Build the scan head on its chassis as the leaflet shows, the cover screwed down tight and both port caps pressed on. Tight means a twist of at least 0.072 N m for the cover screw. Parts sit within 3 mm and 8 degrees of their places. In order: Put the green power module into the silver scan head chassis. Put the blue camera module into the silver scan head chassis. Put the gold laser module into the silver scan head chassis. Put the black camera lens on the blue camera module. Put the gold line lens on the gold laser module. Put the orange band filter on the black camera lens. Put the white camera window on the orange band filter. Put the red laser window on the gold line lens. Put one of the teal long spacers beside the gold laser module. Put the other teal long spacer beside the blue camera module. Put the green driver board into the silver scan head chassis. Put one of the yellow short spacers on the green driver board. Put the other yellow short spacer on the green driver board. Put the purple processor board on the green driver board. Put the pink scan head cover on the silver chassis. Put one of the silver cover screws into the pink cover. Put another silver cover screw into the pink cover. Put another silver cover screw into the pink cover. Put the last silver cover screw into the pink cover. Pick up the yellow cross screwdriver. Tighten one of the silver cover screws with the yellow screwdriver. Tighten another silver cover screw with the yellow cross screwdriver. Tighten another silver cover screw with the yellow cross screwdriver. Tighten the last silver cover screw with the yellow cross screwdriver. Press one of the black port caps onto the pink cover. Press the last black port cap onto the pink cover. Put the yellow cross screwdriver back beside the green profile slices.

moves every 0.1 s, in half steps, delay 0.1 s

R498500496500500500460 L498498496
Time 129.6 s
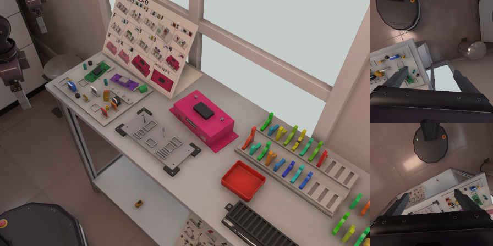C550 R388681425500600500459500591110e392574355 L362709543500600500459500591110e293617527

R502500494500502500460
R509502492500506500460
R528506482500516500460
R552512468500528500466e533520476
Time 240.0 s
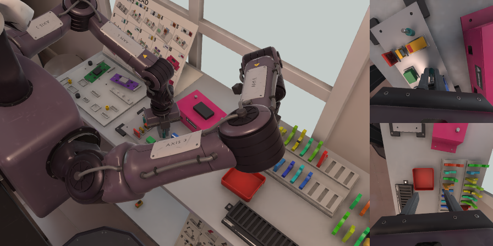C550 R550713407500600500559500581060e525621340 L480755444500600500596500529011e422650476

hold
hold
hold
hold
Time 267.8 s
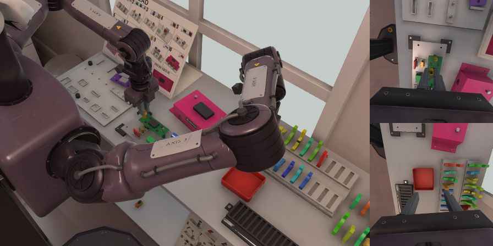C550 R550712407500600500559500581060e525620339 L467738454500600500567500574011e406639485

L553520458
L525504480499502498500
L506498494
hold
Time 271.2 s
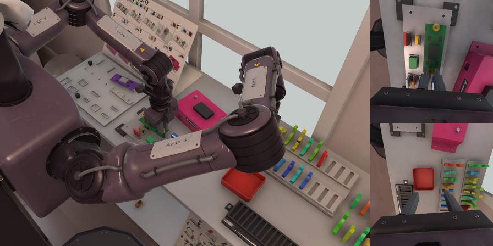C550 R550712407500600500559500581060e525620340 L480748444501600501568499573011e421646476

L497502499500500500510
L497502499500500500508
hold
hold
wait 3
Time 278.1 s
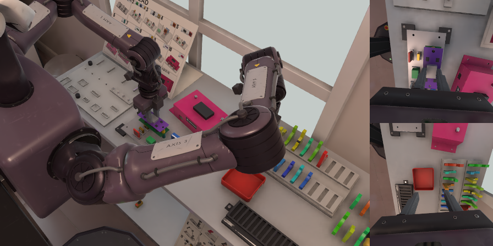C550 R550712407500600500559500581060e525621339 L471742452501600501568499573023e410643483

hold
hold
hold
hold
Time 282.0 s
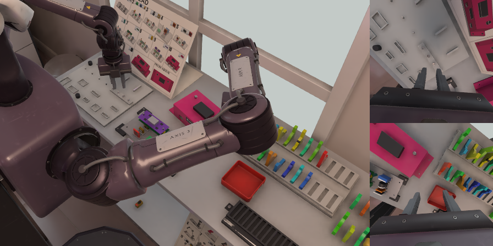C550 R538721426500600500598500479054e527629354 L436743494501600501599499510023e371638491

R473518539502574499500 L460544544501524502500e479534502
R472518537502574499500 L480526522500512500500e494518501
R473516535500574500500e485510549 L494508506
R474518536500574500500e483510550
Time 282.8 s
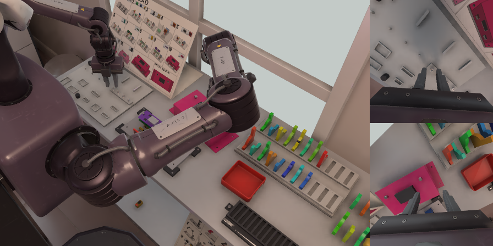C550 R527729445501600500523500403054e523637372 L428751502500600500600500495023e364645491

R472516537502574499500e477524546
R472518537502572499500e473516546
R472518537501572502500
R472520537501574502500
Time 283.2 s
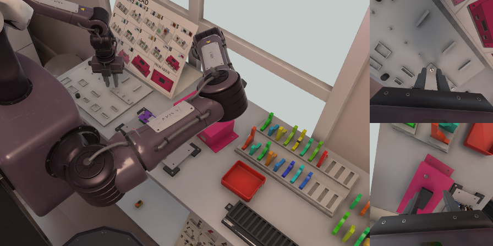C550 R521733454501600500468500405054e518640382 L428751502500600500600500495023e364645491

R475522534500570500500e467530545
R479520529500560500500e467518540
R485510519502540499500e477508526
R492502506502522499500e487508514
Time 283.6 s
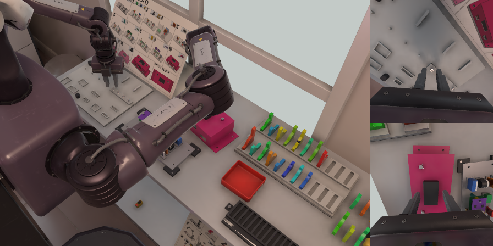C550 R516738462500600499427500431054e512645390 L428751503500600500600500495023e364645491

R496500500
hold
R501498497500500500500
hold
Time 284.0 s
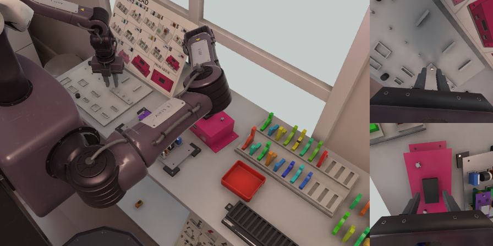C550 R515738463500600500423500436054e511646391 L428751502500600500600500495023e364645491

hold
hold
hold
R501498493 L502498495
hold
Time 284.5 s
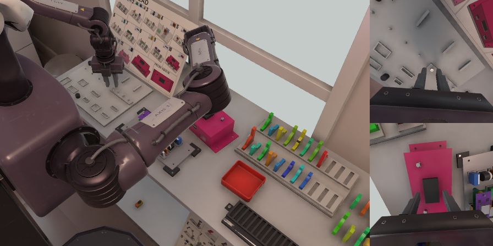C550 R515738463500600500423500436054e510646392 L428751502500600500600500495023e364645491

L502498495
R500498496
hold
hold
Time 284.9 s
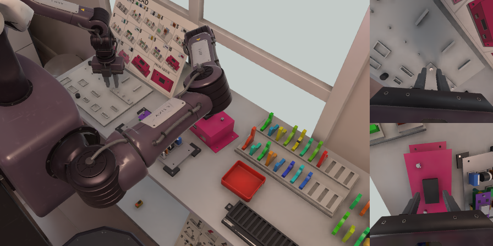C550 R515738462500600500423500436054e511646391 L429751502500600500600500495023e364646491

R502500492
R504502491
R502516492
R502528495
R500526496
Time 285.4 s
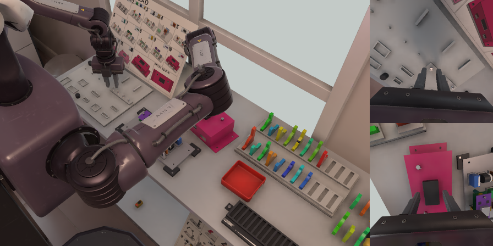C550 R516740462500600500423500436054e511647391 L429751502500600500600500495023e364646491

R498518496
hold
R500502496
R500498496501498502460
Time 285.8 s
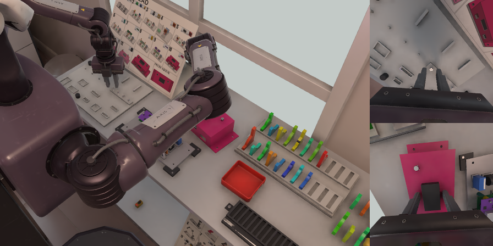C550 R516744462500600500423500436054e511649391 L429751502500600500600500495023e364646491

R500498496500498500460
R500498496500500500460
hold
R500500496500500500460
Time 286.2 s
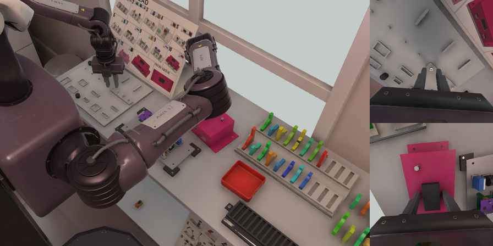C550 R516744462500600500424500435052e511649391 L429751502500600500600500495023e364646491

R498500496502500499460
hold
hold
hold
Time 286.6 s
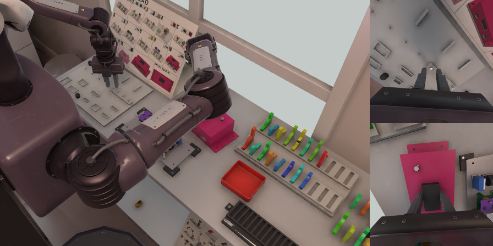C550 R516744462500600500424500436040e511649391 L429751502500600500600500495023e364646491

hold
hold
R498490496 Le513492502
R498478496
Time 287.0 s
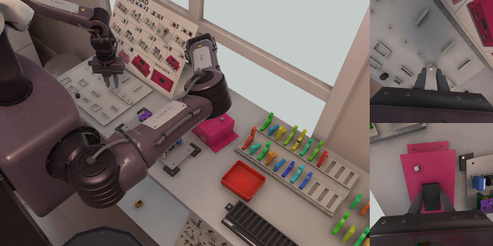C550 R516744462500600500424500436040e511649391 L429751502500600500600500495023e364646491

R501454497
R499436494 L498498496
R489424492e496452497
R475430486500498500500e496446493
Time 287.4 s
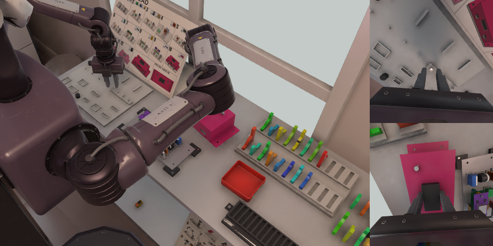C550 R515734462500600500423500436040e512644390 L429751502500600500600500495023e365644491

R452442474500496500500e497446490
R428456463500494500500e504458482
R415476455500492500500e508478482
R409492453500492500500e500478491
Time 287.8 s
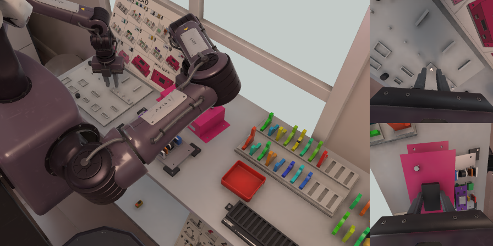C550 R503724456501600500426501433040e513632386 L428751502500600500600500495023e364644491

R407504454499492503500e492482502
R406512455499492503500e492494506
R415512459500492500500e494504510
R428506463500494500500e491508514
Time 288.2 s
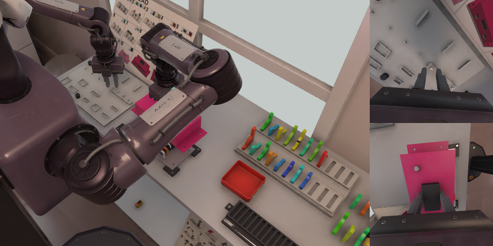C550 R483726447500600500430500429040e513629384 L428751502500600500600500495023e365644491

R453500475e492504511
R478498484498498501500
R492496493500498500500
hold
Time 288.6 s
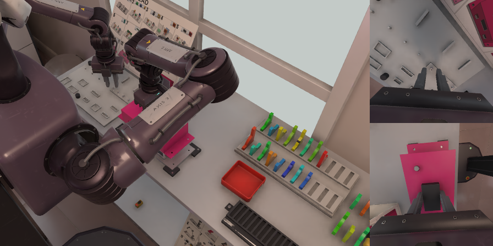C550 R474726443500600499432500427040e512629386 L428751502500600500600500495023e365644491

hold
hold
hold
R503498494501500502500
R507500492
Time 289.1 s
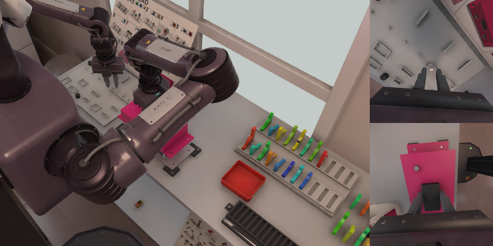C550 R474727443500600500432500427040e512629386 L428751502500600500600500495023e365644491

R507510492
R502520495
R498528496
R498534496
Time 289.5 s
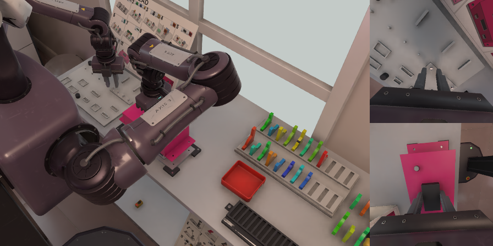C550 R475730442500600500432500427040e513631385 L429751502500600500600500495023e365644491

R501534497
R501532497
R500522496
R500512496
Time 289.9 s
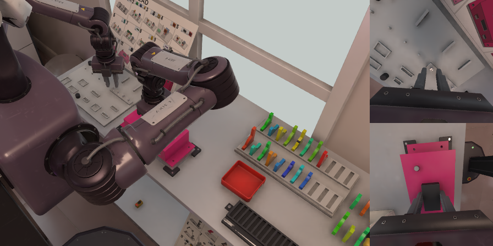C550 R475739442500600500432500427040e513636387 L428751502500600500600500495023e365644491

R501502497
R498498496
hold
hold
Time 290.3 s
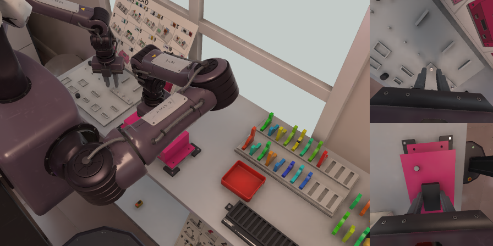C550 R475740442500600500432500427040e513637387 L429751502500600500600500495023e365644491

R501496497500498500500
R501498497
R501500497
R501502497
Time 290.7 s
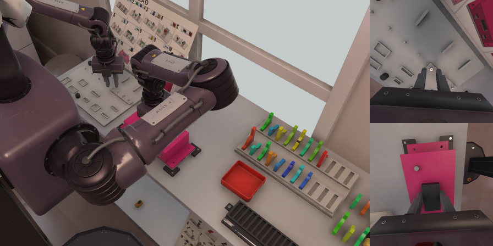C550 R475740442500600500432500426040e513637388 L429751502500600500600500495023e365644491

R500502496
R498502496
hold
hold
R500494496
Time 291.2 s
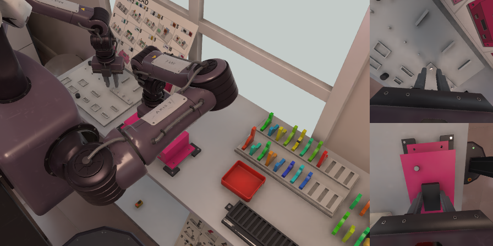C550 R475741442500600500432500426040e513638388 L428751502500600500600500495023e365644491

R500490496
hold
hold
hold
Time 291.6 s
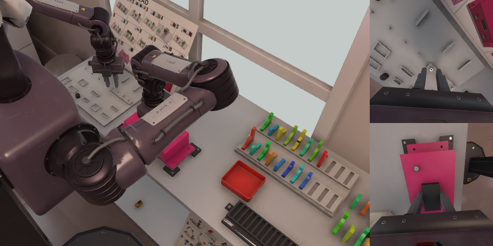C550 R475740442500600500433500426040e513638388 L429751502500600500600500495023e365644492

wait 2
R499496498
R499498498e494496506
R501500497
R501500497
hold
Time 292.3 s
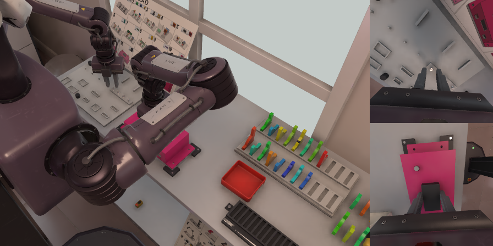C550 R475741442500600500432500426040e513637388 L428751502500600500600500495023e365644491

hold
hold
R498492496
R498490496
R501490497
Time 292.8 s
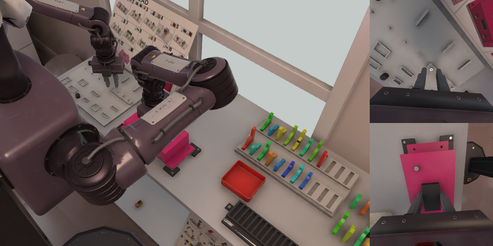C550 R475741442500600500433500426040e513637388 L429751502500600500600500495023e365644491

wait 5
R499496498
hold
hold
hold
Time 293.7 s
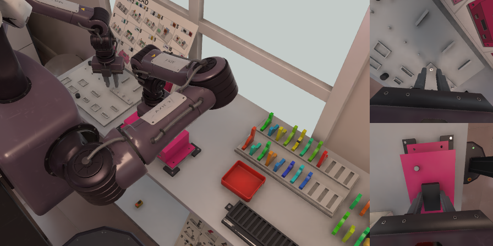C550 R475740442500600500432500426040e513637388 L428751502500600500600500495023e365644491

R500498496
R499500494
hold
R500498496
R501500497
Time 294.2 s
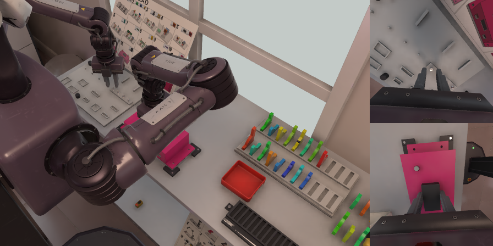C550 R475741442500600500433500426040e513637388 L429751502500600500600500495023e365644491

R499502498
hold
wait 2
R500494496
R500492496
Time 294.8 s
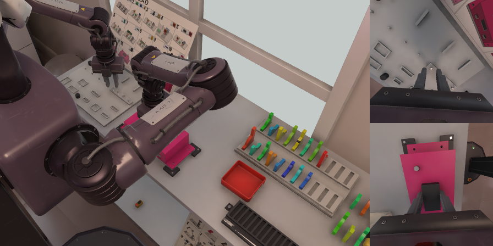C550 R475741442500600500433500426040e513637388 L428751502500600500600500495023e365644491

R501490497
hold
hold
hold
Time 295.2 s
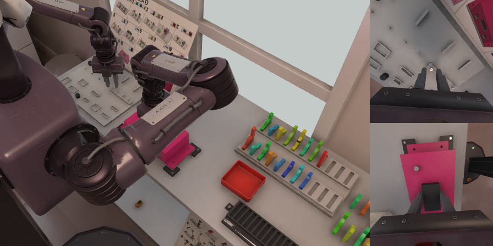C550 R475740442500600500433500426040e513637388 L429751502500600500600500495023e365644491

R501496497500502500500
hold
R498498496
R498500496
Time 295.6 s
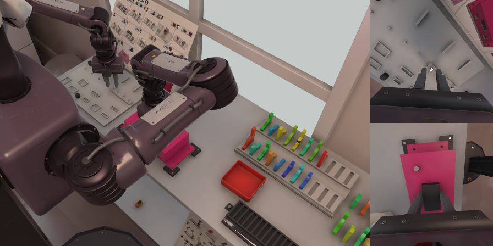C550 R475740442500600499432499427040e513637388 L429751502500600500600500495023e365644491

R498502496
R501502497
hold
hold
R500494496
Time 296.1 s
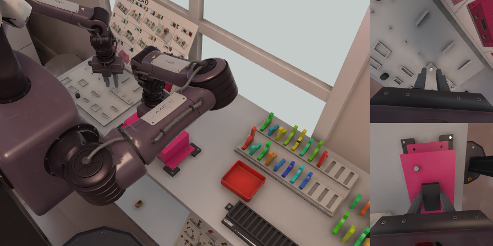C550 R475741442500600500432500427040e513638388 L428751502500600500600500495023e365644492

R500490496
hold
hold
hold
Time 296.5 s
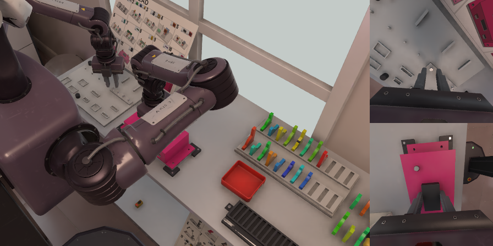C550 R475741442500600499432499427040e513637388 L429751502500600500600500495023e365644491

hold
R499500498
R501502497
hold
R500498496
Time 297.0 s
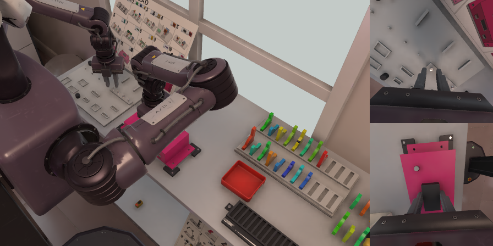C550 R475741442500600500432500427040e513638388 L428751502500600500600500495023e365644491

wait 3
R499500498500500500510
R499500498500500500508
hold
hold
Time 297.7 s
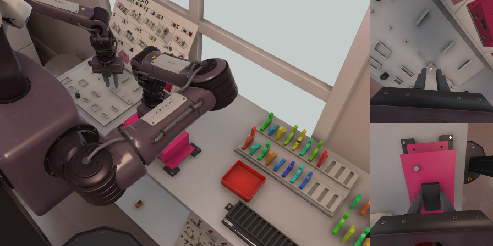C550 R475741442500600500432500427045e513638388 L428751502500600500600500495023e365644491

R500500496
hold
hold
hold
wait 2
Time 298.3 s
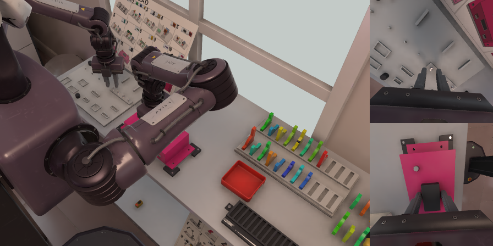C550 R475741442500600500432500427048e513638388 L428751502500600500600500495023e365644492

R504474495500502500500 L501506497
R516452492500508500500 L501516497
R548452483500526500500 L500520496
R581464473500544500507e534482445 L500516496
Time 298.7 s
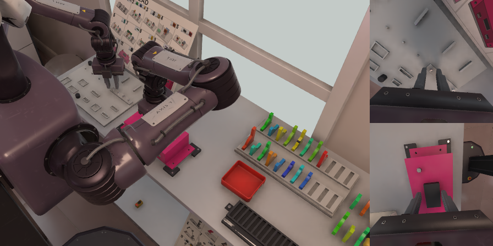C550 R477735441500600500428500430048e514635386 L429754502500600500600500495023e366645492

R610470464500558500500e540486431 L501508497
R625472458500566500500e542494421
R627472457500568500500e535498422
R629472456500570500500e528500429
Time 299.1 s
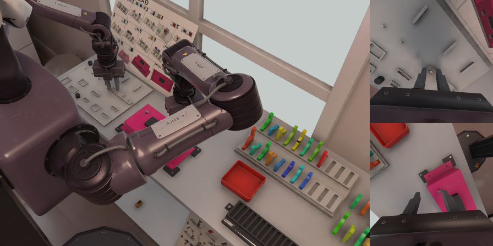C550 R502729433500600500405499469055e523632370 L429756502500600500600500495023e366646492

R629472458499570498500e520500440
R629474458499570498500e509484450
R629474458499570498500e504484461
R626470460500570500500e505496470
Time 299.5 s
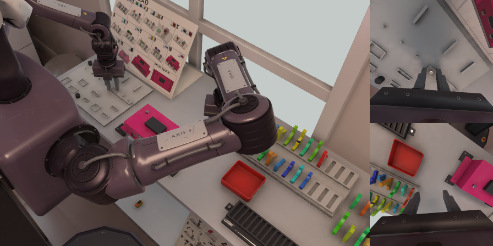C550 R531723424500600500403500522055e527631355 L429756502500600500600500495023e366646492

R617474460500566500500e504504482
R606478464501556497500e503504496
R571484476499538498500
R536490487499520498500 L497500499501500502477
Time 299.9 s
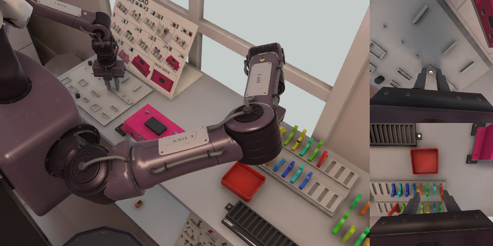C550 R555718417500600500423500564055e528630349 L429755502500600500600500495023e366646492

R511496494499508498500
hold
L498498496
hold
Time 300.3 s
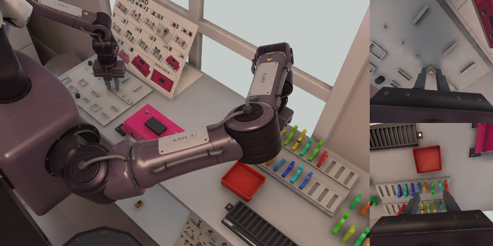C550 R558717416500600500427500568055e528630350 L429756502499600501600501495017e367646492

hold
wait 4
R497498499 L497498499
hold
hold
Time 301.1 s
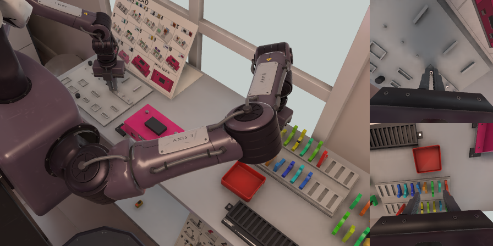C550 R558717416500600500427500568055e528630350 L429756502499600501600501495008e367646492

R496500497 L497500499
hold
L497496499
L497484499
L499468498
L501442497
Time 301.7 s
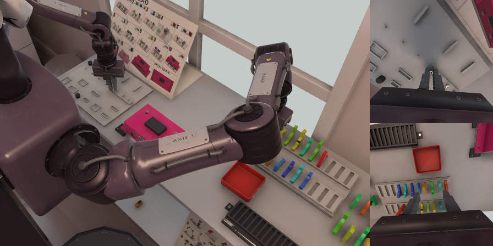C550 R558717416500600500427500568055e528630350 L428755502499600500600501495008e366646492

L503422494499504498500
L518414479500518500500
L536420461498534501500e529462498
L557444442499550503500e557464501
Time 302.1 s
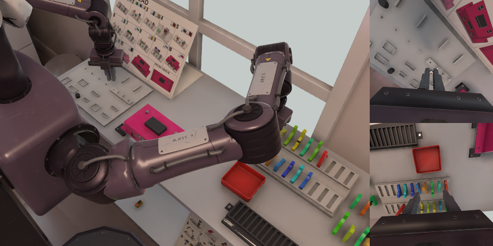C550 R558717416500600500427500568055e528630350 L430739500500600501599500489008e363640491

L572472427500562500500e578478501
L577490420500570500500e586484499
L579498419500572500500e596488494
L579500419500570500500e598488488
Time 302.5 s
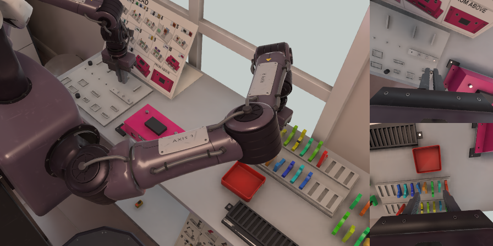C550 R558717416500600500427500568055e528631350 L445732486500600501585501447008e377634491

L577498420499570498500e598490479
L577500420499570498500e597492473
L577500420499570498500e597496466
L577498420500570500500e597494457
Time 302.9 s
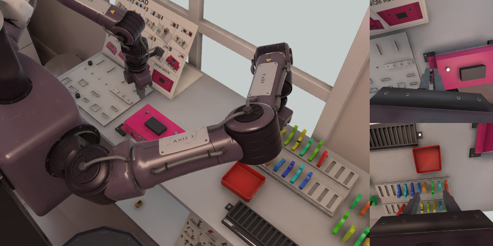C550 R558717416500600500427500568055e528631350 L463732468500600501545501411008e398631486

L578498422500570500500e593496450
L578498422499570498500e589492441
L576500421499570498500e585496434
L577500423499572498500
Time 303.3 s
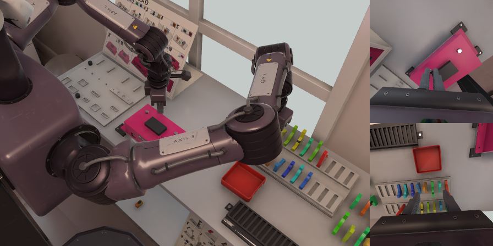C550 R558717416500600500427500568055e528631350 L480732451500600500493500400008e418630475

L575498424500570500500
L566498433500562500500
L554502444499550498500
L533512464499532498500
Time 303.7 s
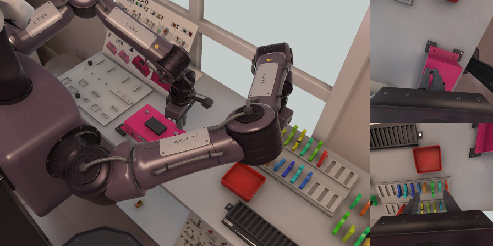C550 R558717416500600500427500568055e528631350 L497732434499600500444500417008e434629459

L512526484499514498500
L501544497499504498500
L496560502e513552500
R497498499 L496566500e513566502
